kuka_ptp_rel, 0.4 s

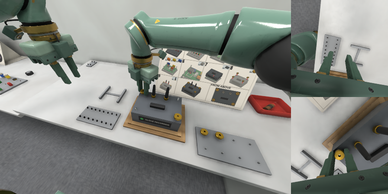R joints 131 -13 -104 62 -95 103 67, 536 116 912, 1 -1 -100, -48 -88 0, 24. L joints 149 71 -103 114 164 -136 7, 449 352 992, 0 0 -100, 100 0 0, 32. Torso joints 151. Base. Camera 237 22 1183, 68 19 -70, 27 -96 0

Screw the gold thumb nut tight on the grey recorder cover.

R: PTP_REL {A1 0.01, A2 0.12, A3 0.13, A4 0.34, A5 -0.30, A6 -0.03, A7 9.85}
R: GRIP(20.4)
